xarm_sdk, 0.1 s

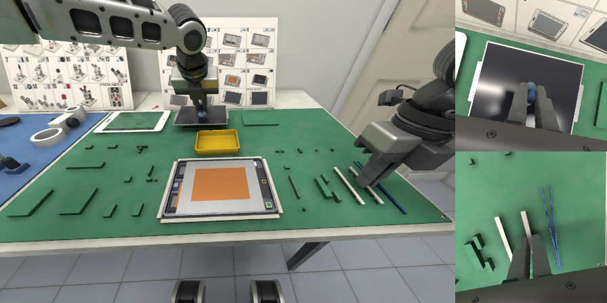R 312 -276 20, 0 0 -100, 4 -100 0, 6. L 570 81 54, 43 2 -90, 5 -100 0, 11. Base. Head 0 41. Camera 124 0 260, 75 0 -66, 0 -100 0
right.set_servo_cartesian([311.8, -275.7, 19.5, -179.8, -0.2, 2.2])
right.set_gripper_position(43)
left.set_servo_cartesian([569.8, 81.3, 53.7, -179.9, -25.4, 2.9])
left.set_gripper_position(87)
base.move(0.0, 0.0, 0.0)
head.move(0.0, 41.4)

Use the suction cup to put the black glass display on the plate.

right.set_servo_cartesian([311.8, -275.6, 19.7, -179.8, -0.2, 2.2])
right.set_gripper_position(53)
left.set_servo_cartesian([538.7, 73.3, 62.7, -179.9, -25.5, 2.9])
left.set_gripper_position(0)
base.move(0.1, 0.0, 0.0)
